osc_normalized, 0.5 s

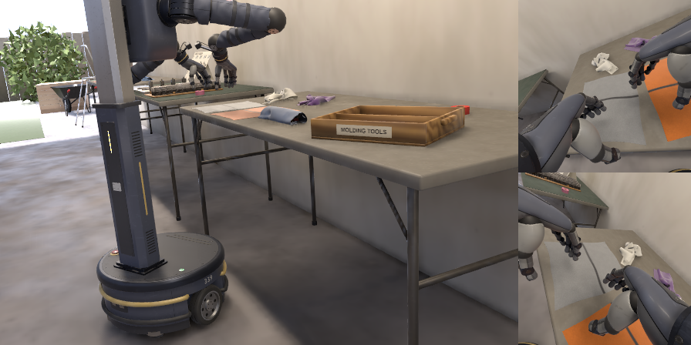R 422 -76 920, -3 21 -98, 99 15 0, 75, tips 14 2 125, 21 92 126, 3 92 125, -12 93 121, -27 90 109. L 426 49 921, -5 -20 -98, -98 20 0, 76, tips 15 -2 124, 21 -92 126, 4 -92 126, -13 -93 121, -27 -93 108. Base. Camera -1341 -1503 1086, 79 56 -25, 56 -82 -8

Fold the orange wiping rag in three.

[0.000, 0.000, 0.000, 0.000, 0.000, 0.000, -0.57, 0.000, 0.000, 0.000, 0.000, 0.000, 0.000, 0.000, 0.000, 0.000, 0.000, 0.000, 0.000, 0.000, 0.000, 0.000, 0.000, 0.000, 0.000, 0.000, 0.000, 0.000, -0.58, 0.000, 0.000, 0.000, 0.000, 0.000, 0.000, 0.000, 0.000, 0.000, 0.000, 0.000, 0.000, 0.000, 0.000, 0.000, 0.000, 0.000, -0.421]
